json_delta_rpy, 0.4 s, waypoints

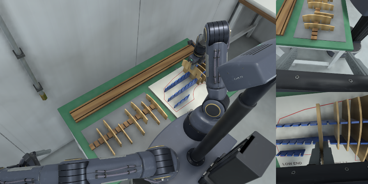R 339 -452 165, 0 0 -100, -11 -99 0, 5. L 395 510 210, -9 -76 -64, -99 11 0, 110. Base. Camera -22 465 1191, 37 -42 -83, -69 -72 5

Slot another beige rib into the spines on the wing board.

{"right": {"position": {"x": -2.2, "y": -22.8, "z": -18.9}, "rotation": {"roll": -0.2, "pitch": -0.1, "yaw": 0.0}, "grip": 0.00}, "left": {"position": {"x": 0.0, "y": 0.0, "z": 0.2}}}
